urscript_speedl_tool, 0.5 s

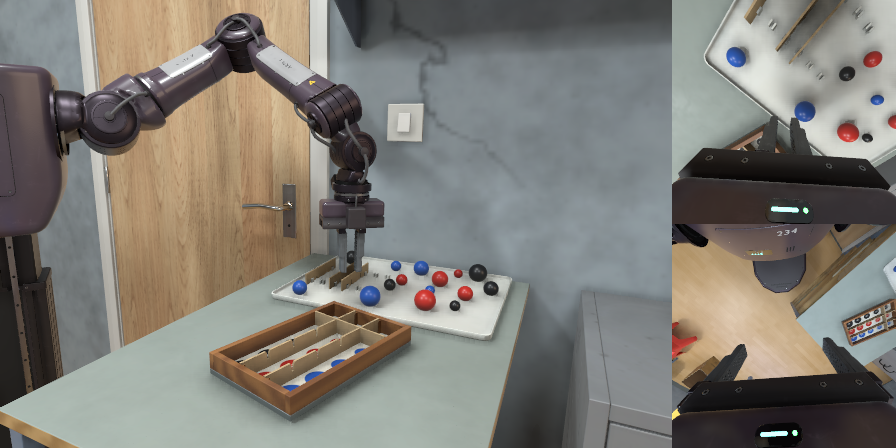R -492 -134 546, 0 100 0, 90 0 44, 110. L 28 251 821, -1 100 0, 98 1 19, 17. Base. Camera 336, 0 21 98, 100 -1 0

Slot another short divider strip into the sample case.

speedl(in_tool([0.000, 0.000, 0.000, 0.00, 0.00, 0.00]), a=5) # right
rq_move(0) # right
speedl(in_tool([0.199, 0.057, 0.005, 0.00, 0.00, 0.89]), a=5) # left
rq_move(222) # left
set_base([0.000, 0.000, 0.000])
